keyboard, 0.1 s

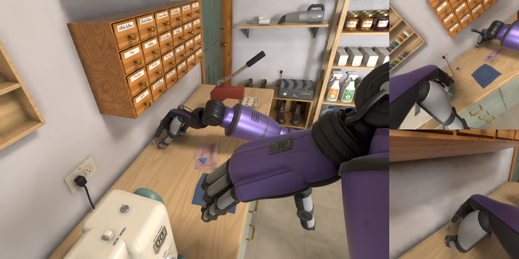R -221 626 868, -69 71 -14, -25 -6 97, 29, tips 27 44 218, 31 126 220, 3 72 125, -17 70 116, -37 68 104. L 111 434 308, 0 100 0, 93 0 -37, 168, tips 26 19 216, 37 -182 218, 7 -183 219, -22 -184 213, -49 -181 180. Camera 1538, -5 56 83, 100 8 0

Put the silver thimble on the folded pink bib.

R> a5 f2 s1 x2
